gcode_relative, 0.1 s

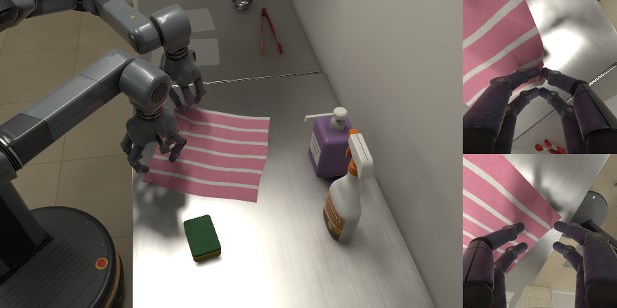R 463 307 963, -14 5 -99, -42 -91 1, 53, tips 22 -36 176, 22 36 176, -22 35 176, -22 -35 176. L 392 513 960, -2 11 -99, -99 13 3, 0, tips 22 9 177, 22 -10 177, -22 -8 177, -22 6 177. Camera 1036 -144 1791, -39 52 -76, 80 59 0

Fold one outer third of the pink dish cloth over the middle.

T1 G91 G1 X-1.8 Y-2.3 Z0.7 A-0.1 B0.1 C0.7 S52.8
T2 G91 G1 X0.0 Y0.0 Z0.0 A0.0 B0.0 C0.0 S0.5
